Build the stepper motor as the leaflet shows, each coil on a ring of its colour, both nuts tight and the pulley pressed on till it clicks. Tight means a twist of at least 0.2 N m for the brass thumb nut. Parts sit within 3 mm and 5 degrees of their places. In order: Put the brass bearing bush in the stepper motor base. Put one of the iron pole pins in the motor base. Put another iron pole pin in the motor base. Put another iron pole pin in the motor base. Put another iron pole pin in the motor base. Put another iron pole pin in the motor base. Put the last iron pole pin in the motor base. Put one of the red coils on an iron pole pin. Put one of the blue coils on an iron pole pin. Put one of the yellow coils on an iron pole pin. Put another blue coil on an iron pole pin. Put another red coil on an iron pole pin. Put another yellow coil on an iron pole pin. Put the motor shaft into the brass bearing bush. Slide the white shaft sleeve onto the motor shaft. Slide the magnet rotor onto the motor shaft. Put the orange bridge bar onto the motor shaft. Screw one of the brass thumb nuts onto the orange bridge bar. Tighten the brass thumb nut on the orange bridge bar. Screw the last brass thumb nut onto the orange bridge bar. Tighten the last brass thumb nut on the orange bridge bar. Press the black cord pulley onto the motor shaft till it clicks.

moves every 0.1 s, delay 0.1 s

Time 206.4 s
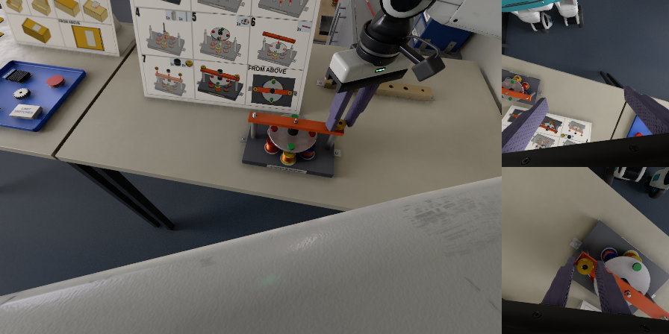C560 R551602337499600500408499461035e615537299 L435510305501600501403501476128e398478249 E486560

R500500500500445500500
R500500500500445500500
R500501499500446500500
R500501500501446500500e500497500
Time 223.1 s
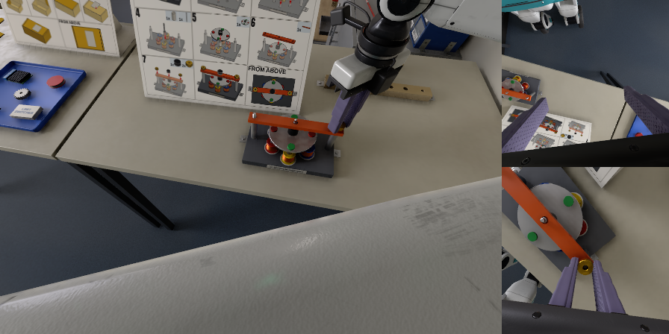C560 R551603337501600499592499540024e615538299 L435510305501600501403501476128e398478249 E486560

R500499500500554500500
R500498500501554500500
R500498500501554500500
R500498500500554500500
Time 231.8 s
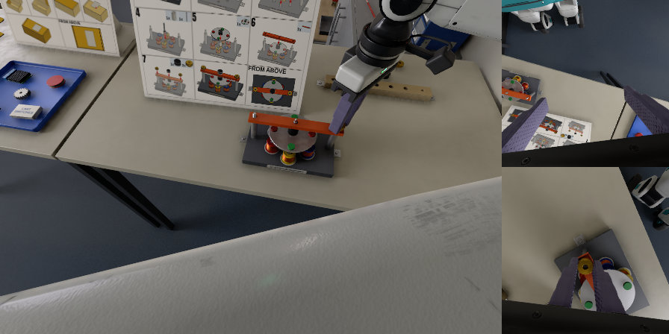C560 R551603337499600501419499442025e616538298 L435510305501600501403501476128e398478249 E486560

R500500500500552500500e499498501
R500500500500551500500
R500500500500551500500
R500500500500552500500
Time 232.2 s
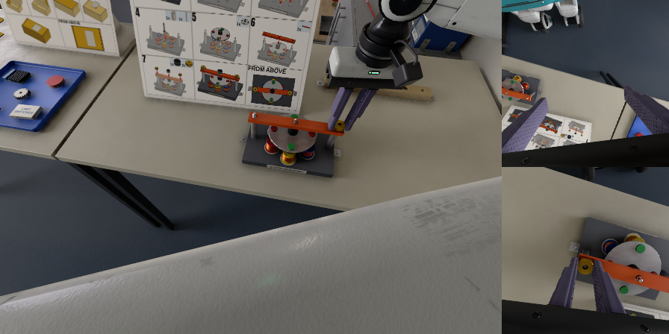C560 R551603337500600501401499517025e616537298 L435510305501600501403501476128e398478249 E486560

R500500500500552500500
R500500500500551500500e499498501
R500500499500552500500
R500500499500550500500
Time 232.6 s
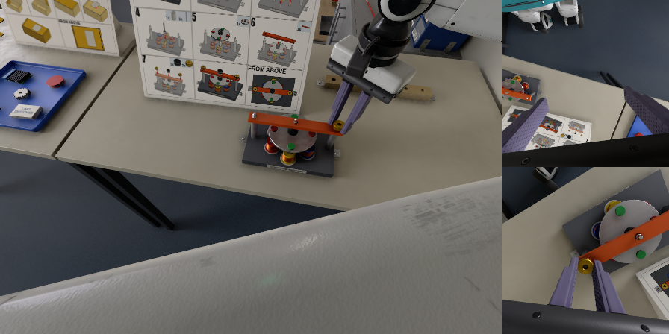C560 R551603337501600501441500581024e615538299 L435510305501600501403501476128e398478249 E486560

R500500500500484500500
hold
hold
R500500500
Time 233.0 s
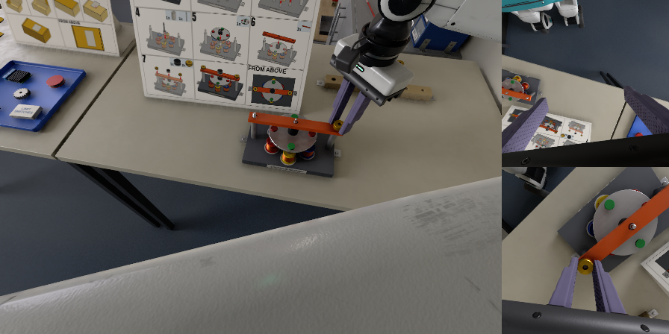C560 R551602337501600501448499585025e615538299 L435510305501600501403501476128e398478249 E486560

hold
R500500500500501500500
R500499500500506500500
R500499500500511500500
R500499500500514500500
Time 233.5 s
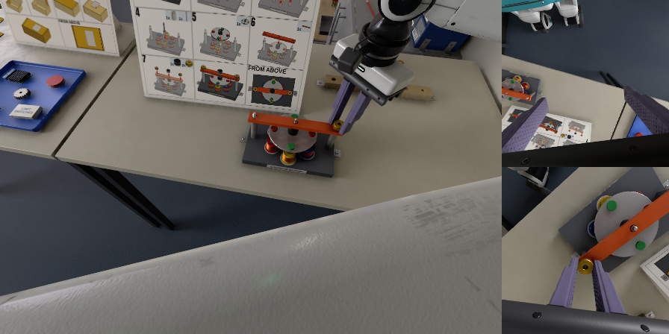C560 R551602337501600501449499586024e615538299 L435510305501600501403501476128e398478249 E486560

R500499500500512500500
R500499500500507500500
hold
hold
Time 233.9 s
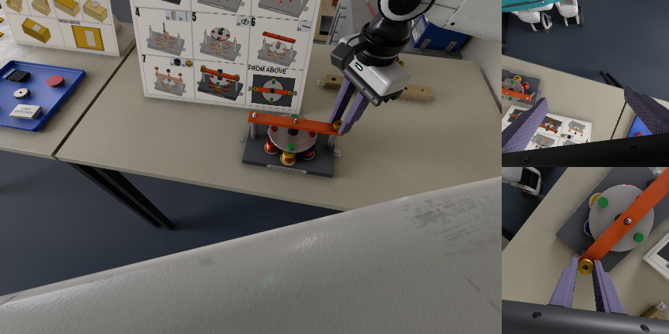C560 R551602337501600501462500592024e615538299 L435510305501600501403501476128e398478249 E486560

hold
hold
R500498500
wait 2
R501498500500505500500
R501498500500509500500
R500498500500510500500
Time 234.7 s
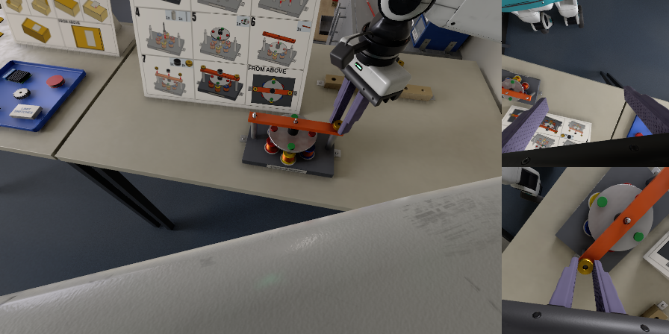C560 R551602337501600501464499593024e615538298 L435510305501600501403501476128e398478249 E486560

R500498500500510499500
hold
hold
hold
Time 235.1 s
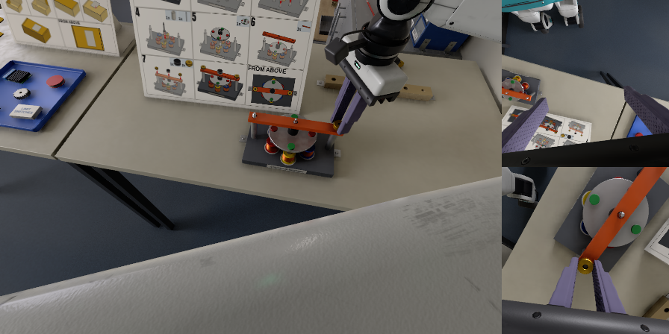C560 R551602337502600501475500597025e615539299 L435510305501600501403501476128e398478249 E486560

R500498500500505501500e500495500
R500498500500509500500
R500498500500510500500
R500499500500509500500
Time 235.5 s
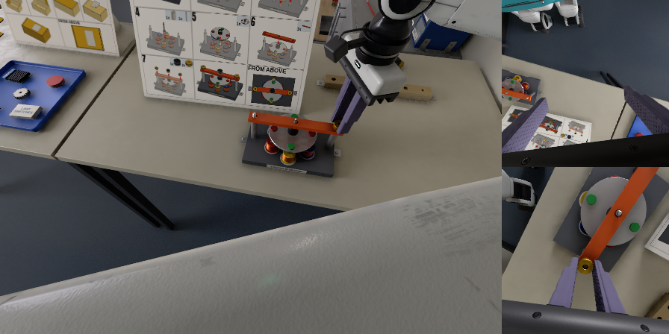C560 R551602337501600501482500598025e615537299 L435509305501600501403501476128e398478249 E486560

R500499500500506500500
hold
hold
R499499500500504500500
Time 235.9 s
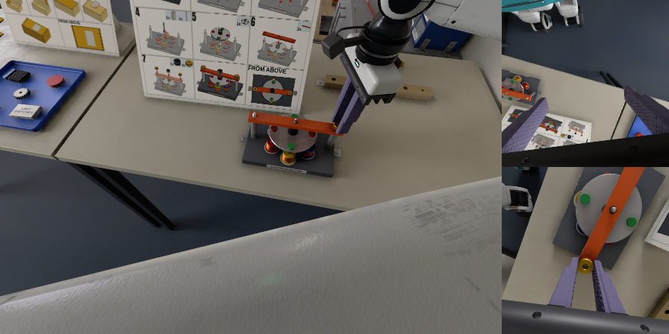C560 R551602337501600500490500599024e615537299 L435509305501600501403501476128e398478249 E486560

R499499500500508500500
R499499500500509500500
R500498500500509500500
hold
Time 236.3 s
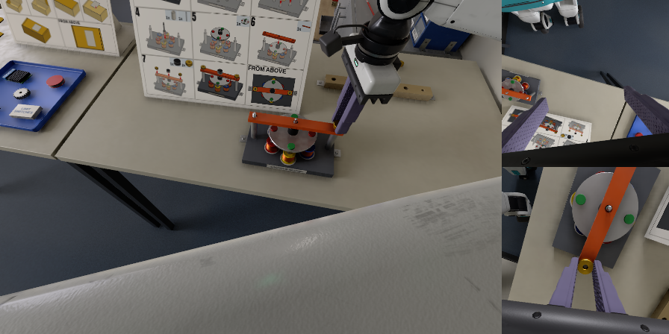C560 R551602337502600500499500600024e615538299 L435509305501600501403501476128e398478249 E486560

hold
R500498500500501500518
hold
hold
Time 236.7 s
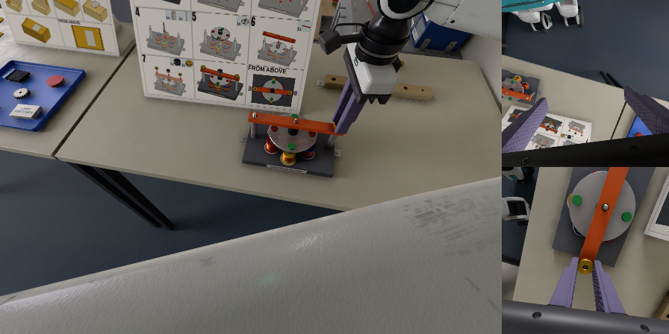C560 R551602337502600500503500600024e615538299 L435509305501600501403501476128e398478249 E486560

hold
R500499499
R499492500500499500500
R498485502500497500500
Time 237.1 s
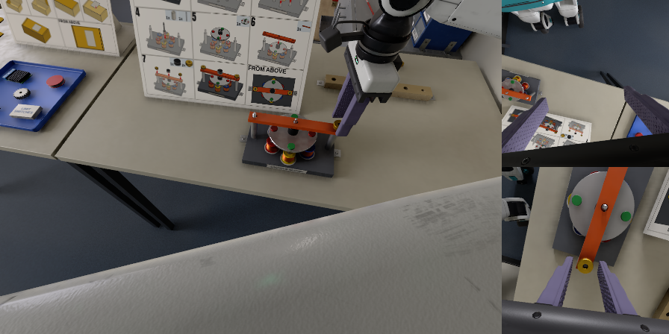C560 R551601337502600500503500600042e615537299 L435510305501600501403501476128e398478249 E486560

R494484504500490500500
R491487506500484500500
R489488507500481500500
R490488507500481500500
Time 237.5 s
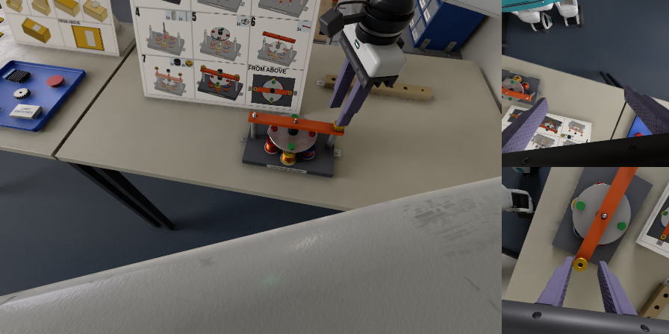C560 R548594339501600501486499599042e613536301 L435510305501600501403501476128e398478249 E486560

R489488507500481500500
R489489507500481500500
R490489507500481500500
R490489508500481500500
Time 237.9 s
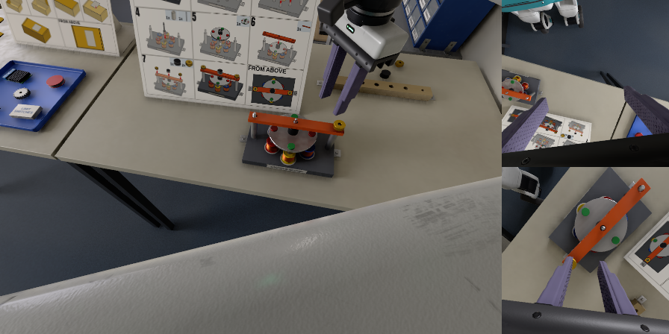C560 R543589342501600501457500590042e608534305 L435509305501600501403501476128e398478249 E486560

R490490508500481500500e488493508
R489490507500481500500
R489490508500481500500
R489491509500481500500
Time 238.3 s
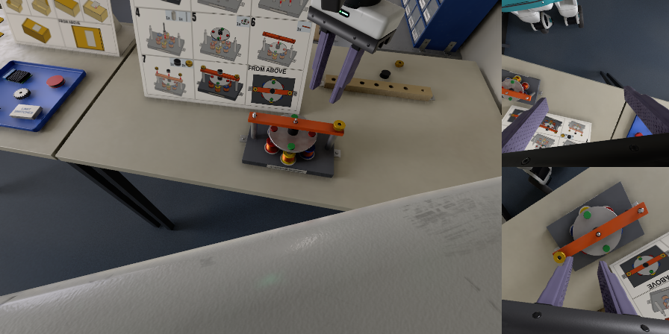C560 R538585345501600501433500574042e603532309 L435510305501600501403501476128e398478249 E486560

R488491508500481500500
R488490508500481500500
R488490509500481500500
R489491509500482500500
